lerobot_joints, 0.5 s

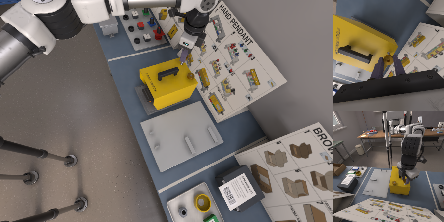R joints -40 99 91 55 82 93 -146, 894 141 184, 1 0 -100, 75 66 1, 27. Torso joints 641. Base. Camera 586 -208 652, 28 32 -91, 90 -41 14
{"j1.pos": -39.9, "j2.pos": 98.9, "j3.pos": 91.2, "j4.pos": 54.7, "j5.pos": 82.0, "j6.pos": 93.5, "j7.pos": -146.1, "grip.pos": 24, "t1.pos": 640.9, "forward.pos": 0.0, "left.pos": 0.0, "turn_left.pos": 0.0}

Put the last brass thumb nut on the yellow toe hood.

{"j1.pos": -40.0, "j2.pos": 98.7, "j3.pos": 91.4, "j4.pos": 54.6, "j5.pos": 82.1, "j6.pos": 93.2, "j7.pos": -146.5, "grip.pos": 0, "t1.pos": 640.9, "forward.pos": 0.1, "left.pos": 0.0, "turn_left.pos": 0.0}
